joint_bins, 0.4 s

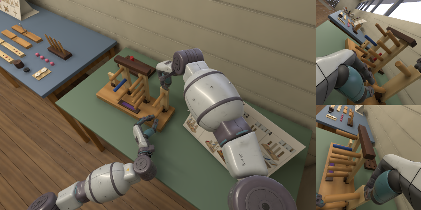R joints 137 -2 -97 38 110 -58 -9, 979 202 1008, -1 1 -100, 67 74 0, 0, tips 19 51 152, 25 63 155, 9 56 78. L joints 72 39 -48 113 -23 -81 155, 865 225 860, 95 -22 -22, -23 -97 -1, 6, tips 21 -44 153, 34 -67 154, 9 -73 154. Torso joints 286. Base. Camera 440 16 1637, 54 23 -81, 35 -94 -3

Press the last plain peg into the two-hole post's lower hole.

128 128 128 128 128 128 128 0 128 128 128 128 128 128 128 128 128 129 127 128 125 128 129 128 0 128 128 128 128 128 128 128 128 128 128 128 128 128
